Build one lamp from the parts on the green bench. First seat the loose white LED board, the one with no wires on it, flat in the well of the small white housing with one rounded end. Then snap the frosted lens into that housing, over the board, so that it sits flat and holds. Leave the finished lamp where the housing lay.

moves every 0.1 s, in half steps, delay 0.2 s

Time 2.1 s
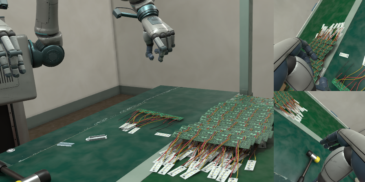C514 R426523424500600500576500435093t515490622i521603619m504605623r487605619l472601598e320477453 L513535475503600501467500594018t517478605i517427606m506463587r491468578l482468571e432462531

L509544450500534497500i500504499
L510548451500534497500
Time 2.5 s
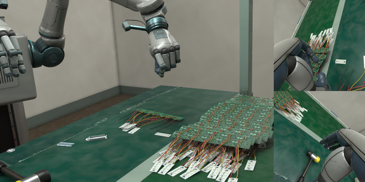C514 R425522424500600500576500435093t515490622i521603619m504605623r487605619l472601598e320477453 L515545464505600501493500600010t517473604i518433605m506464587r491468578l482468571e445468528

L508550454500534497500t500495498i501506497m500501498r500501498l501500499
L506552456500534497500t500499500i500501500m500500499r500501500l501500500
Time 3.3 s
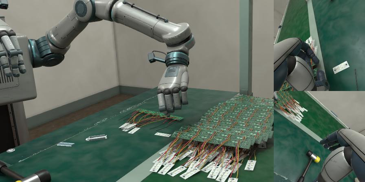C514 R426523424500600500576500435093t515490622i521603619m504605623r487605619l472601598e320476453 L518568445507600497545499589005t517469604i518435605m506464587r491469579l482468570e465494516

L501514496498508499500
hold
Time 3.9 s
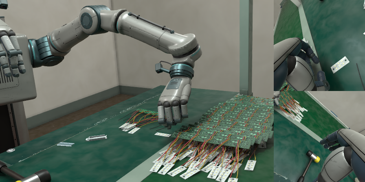C514 R426523424500600500576500435093t515490622i521603619m504605623r487605619l472601598e320477453 L518573443508600495553500585005t517470604i518435605m506464587r491469579l482467570e467500515

L472498536e481452516
L473514535e484464513
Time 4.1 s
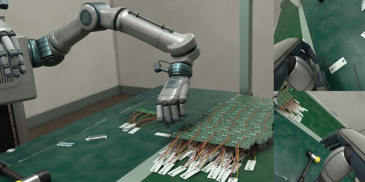C514 R426523424499600500576500435093t515490622i521603619m504605623r487605619l472601598e320477453 L516572446508600495553500585005t517470604i518435605m506464587r491469579l482467570e466495517

L482526524e498484509
L492526512e502498501
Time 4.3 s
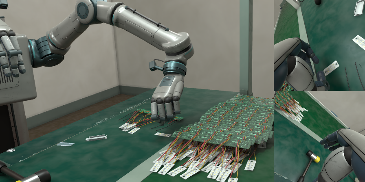C514 R425522424500600500576500435093t515490622i521603619m504605623r487605619l472601598e320477453 L513573450508600495553500585005t517470604i518435605m506464587r491469579l482467570e464491518

L498518506
L499506502
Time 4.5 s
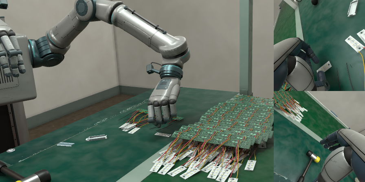C514 R426522424500600500576500435093t515490622i521603619m504605623r487605619l472601598e320477453 L512576452508600495553500585005t517470604i518435605m506464587r491469579l482467570e464490519

hold
hold
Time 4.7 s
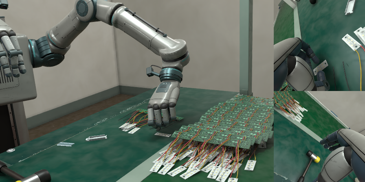C514 R425523424500600500576500435093t515490622i521603619m504605623r487605619l472601598e320477453 L512577452508600495553500585005t517470604i518435605m506464587r491469579l482467570e464491519

hold
L503502497
L504504495
L504506495
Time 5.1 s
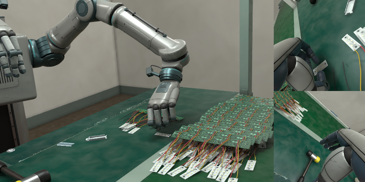C514 R426523424500600500576500435093t515490622i521603619m504605623r487605619l472601598e320477453 L512577452508600496553500585005t517470604i518435605m506464587r491469579l482467570e464491519

L502508494
L501508493
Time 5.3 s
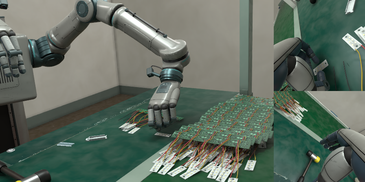C514 R425523424500600500576500435093t515490622i521603619m504605623r487605619l472601598e320477453 L512577451508600496553500585005t517470604i518435605m506464587r491469579l482467570e464492518

L501506493499500502500
L501506493
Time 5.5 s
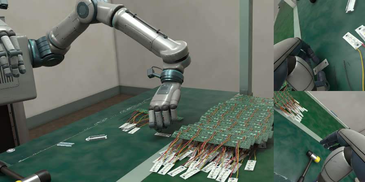C514 R426523424500600500576500435093t515490622i521603619m504605623r487605619l472601598e320477453 L512578451508600496553500585005t517470604i518435605m506464587r491469579l482467570e465493518

L502506494
L502506494
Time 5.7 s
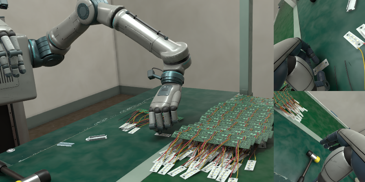C514 R425523424500600500576500435093t515490622i521603619m504605623r487605619l472601598e320477453 L512579450507600495553500585005t517470604i518435605m506464587r491469579l482467570e465494517

L501506493
L501506493
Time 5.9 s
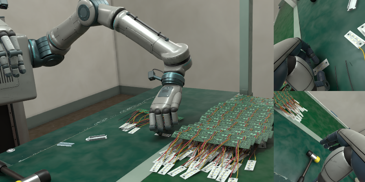C514 R426523424500600500576500435093t515490622i521603619m504605623r487605619l472601598e320477453 L513579449507600495553501585005t517470604i518435605m506464587r491469579l482467570e465495517

L502508494
L500500500
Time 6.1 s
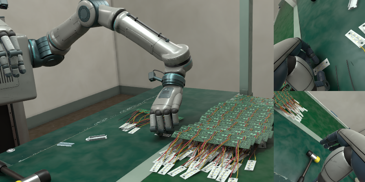C514 R425522424500600500576500435093t515490622i521603619m504605623r487605619l472601598e320477453 L513580448507600495553501585005t517470604i518435605m506464587r491469579l482467570e466495516

L500500503i499498502
Li499498501
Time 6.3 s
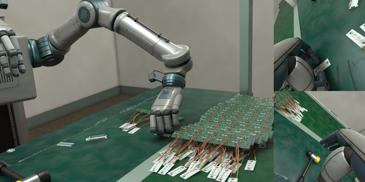C514 R425522424500600500576500435093t515490622i521603619m504605623r487605619l472601598e320477453 L513580448507600495553501585005t517470604i518436604m506464587r491469579l482467570e466496516

hold
hold
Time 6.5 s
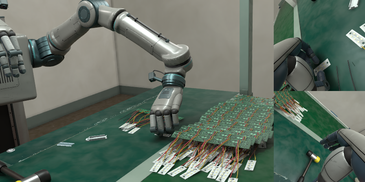C514 R425522424500600500576500435093t515490622i521603619m504605623r487605619l472601598e320477453 L513580448507600495553501585005t517470604i518435605m506464587r491469579l482467570e466495517

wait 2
L500504500
Lt500495500i500504500
L500506500
Li500504500
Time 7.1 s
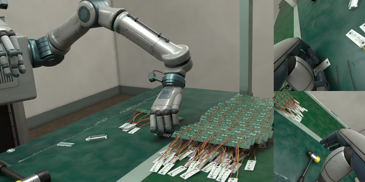C514 R425522424500600500576500435093t515490622i521603619m504605623r487605619l472601598e320477453 L513580448507600495553501585004t517469604i518436604m506464587r491469579l482467570e466495517

Lt500498500i500504500
Li500504500
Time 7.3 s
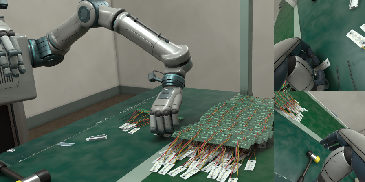C514 R425522424500600500576500435093t515490622i521603619m504605623r487605619l472601598e320477453 L512580448507600495553501585000t517466604i518438604m506464587r491469579l482467570e466495517

Li500502500
Lt500500498i500501499m500500499r500500498l500500499
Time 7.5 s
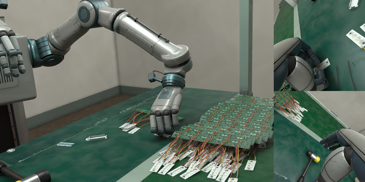C514 R425522424500600500576500435093t515490622i521603619m504605623r487605619l472601598e320477453 L512580448507600495553501585000t517465605i519440604m506464587r491469579l482467570e466496516

Lt501498497i501503498m500502496r500501496l501501496
Lr500501496
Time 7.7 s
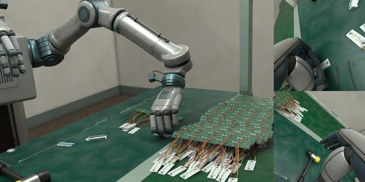C514 R425522424500600500576500435093t515490622i521603619m504605623r487605619l472601598e320477453 L512580448507600495553501585000t517465605i519440604m506464587r491469579l482467570e466496516

Lt501496498i501504499m500502496r500501496l502501496
Lm500502496r500501496l502500496
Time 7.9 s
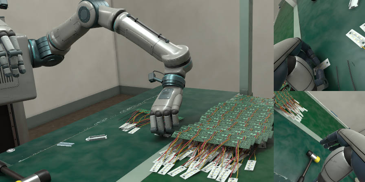C514 R425522424500600500576500435093t515490622i521603619m504605623r487605619l472601598e320477453 L513580448507600495553501585000t518465604i519440603m506466584r491469576l482468567e466496516

Lm500502496r500501496l501500496
Lt500497498m500501496r500501496l501501496
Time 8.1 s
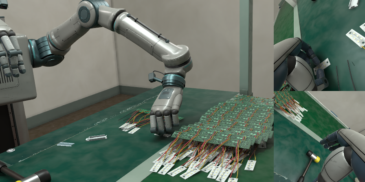C514 R425522424500600500576500435093t515490622i521603619m504605623r487605619l472601598e320477453 L513580448507600495553501585000t518465604i519440604m506467581r491470574l483469565e466496516

L500502503m500501496r500501496l500500497
L496488502501496498500r500501496l500500497
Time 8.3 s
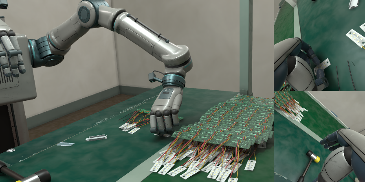C514 R425522424500600500576500435093t515490622i521603619m504605623r487605619l472601598e320477453 L513580448507600495553501585000t518465604i519440604m506468579r492471571l483469562e466496516

L489472501501490498500m500500497r500501496
L473460501500480500500t500497499i500504499
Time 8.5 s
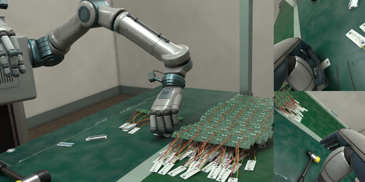C514 R426523424499600500576500435093t515490622i521603619m504605623r487605619l472601598e320477453 L512579448507600495552500586000t518464603i519442603m506468577r492471569l483469560e465494517

L455456504500470500500t500497500i500503499m500499498r500500497l501500500
L502502501500502500500t499498502i500503500m500496512r500497510l499499512
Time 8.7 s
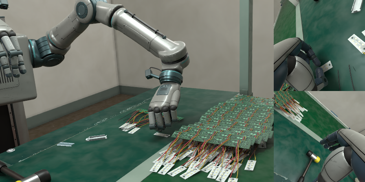C514 R426523424499600500576500435093t515490622i521603619m504605623r487605619l472601598e320477453 L510575448508600496546500589000t518462602i520444602m507468575r492472568l483469559e462489518

L525522498t499497502
hold
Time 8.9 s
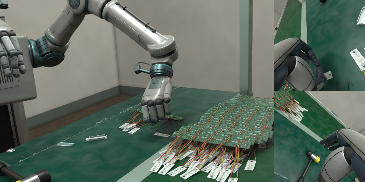C514 R425522424500600500576500435093t515490622i521603619m504605623r487605619l472601598e320477453 L508573448509600496543500590000t518460603i520446602m507467577r492471570l483469561e460486519

L501500498t500497500
hold
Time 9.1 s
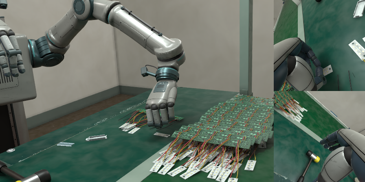C514 R426523424499600500576500435093t515490622i521603619m504605623r487605619l472601598e320477453 L510576448507600496546500589000t517459604i520446603m507465585r492469577l482469569e462489518

Lt500502500i499497501
L506508500505506507500t500512501i498488502
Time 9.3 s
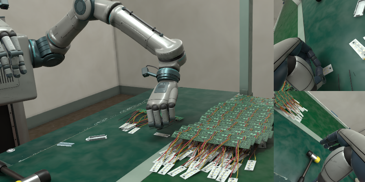C514 R425522424500600500576500435093t515490622i521603619m504605623r487605619l472601598e320477453 L510575449508600496546500589000t517458604i520446603m507464587r492469578l482468570e462489518

L508514499508512515500
L507516501512516520500i499493501
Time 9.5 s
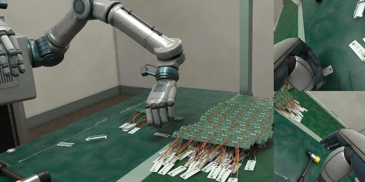C514 R425522424500600500576500435093t515490622i521603619m504605623r487605619l472601598e320477453 L510576448506600497548500588000t517462605i519442604m507464587r492469578l482468570e463491518

L507516501513518522500t501503499
L506512502511514515500t500501499
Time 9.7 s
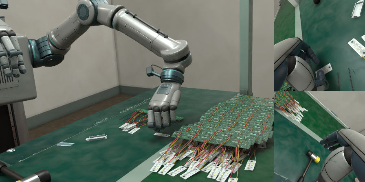C514 R426523424500600500576500435093t515490622i521603619m504605623r487605619l472601598e320477453 L511577448498600501553500585005t517469605i518435605m507464587r492469578l482468570e467498516

Lt500500499
hold
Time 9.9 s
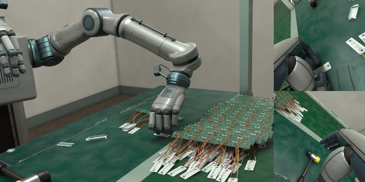C514 R426523424500600500576500435093t515490622i521603619m504605623r487605619l472601598e320477453 L511579449492600506558500581006t518470604i518435605m507464587r492469578l482468570e469506515

L497498500
hold
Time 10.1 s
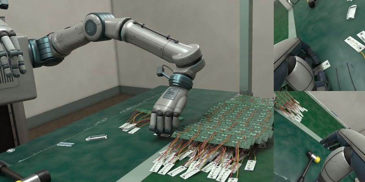C514 R426522424500600500576500435093t515490622i521603619m504605623r487605619l472601598e320477453 L511579449492599506558500581006t517470604i518435605m507464587r492469578l482468570e470506515

hold
L501504498
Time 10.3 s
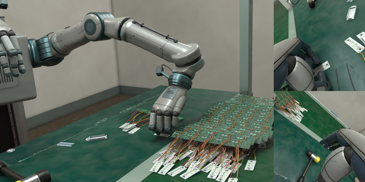C514 R425522424500600500576500435093t515490622i521603619m504605623r487605619l472601598e320477453 L511579449492599506558500581006t518470604i518435605m507464587r492469578l482468570e469506515

L503504497
L503506497
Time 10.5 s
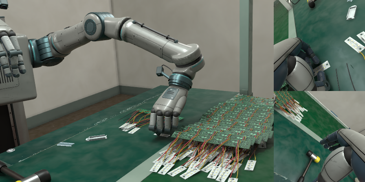C514 R426523424500600500576500435093t515490622i521603619m504605623r487605619l472601598e320477453 L511579449492599506558500581006t518470604i518435605m507464587r492469578l482468570e469506515

L501506498
L500508500
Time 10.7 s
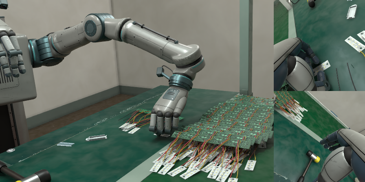C514 R425523424500600500576500435093t515490622i521603619m504605623r487605619l472601598e320477453 L511580448492599506558500581006t518470604i518435605m507464587r492469578l482468570e470508514

L499508502
L500500500
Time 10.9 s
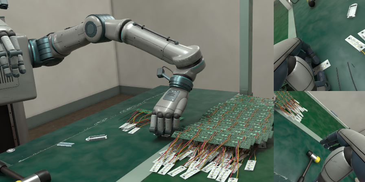C514 R425522424500600500576500435093t515490622i521603619m504605623r487605619l472601598e320477453 L511580448492599506558500581006t518470604i518435605m507464587r492469578l482468570e470508514

Li500499501
L500500500
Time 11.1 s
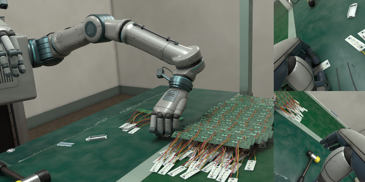C514 R425522424500600500576500435093t515490622i521603619m504605623r487605619l472601598e320477453 L511580448492599506558500581006t517470604i518435605m507464587r492469578l482468570e470508514

hold
hold
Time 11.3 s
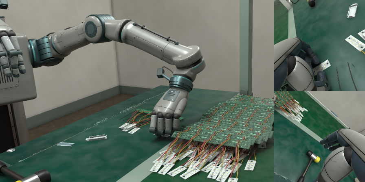C514 R426523424500600500576500435093t515490622i521603619m504605623r487605619l472601598e320477453 L511580448492599506558500581006t517470604i518435605m507464587r492469578l482468570e470508514

hold
L500502500
Lt500495500i500505499
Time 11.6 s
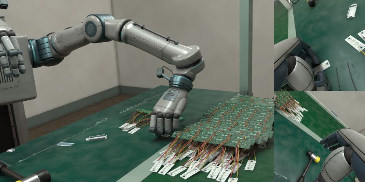C514 R425522424500600500576500435093t515490622i521603619m504605623r487605619l472601598e320477453 L511580448492599506558500581006t517470604i518435605m507464587r492469578l482468570e470508514

hold
Li501505499
L500502500t500498500i501505499
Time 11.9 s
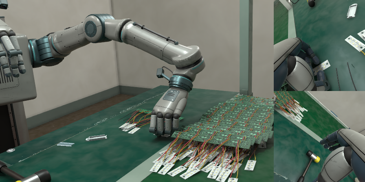C514 R425522424500600500576500435093t515490622i521603619m504605623r487605619l472601598e320477453 L511580448492599506558500581000t517467604i518438604m507464587r492469578l482468570e470508514

Li501505499
Lt500501499i500502499m500500499
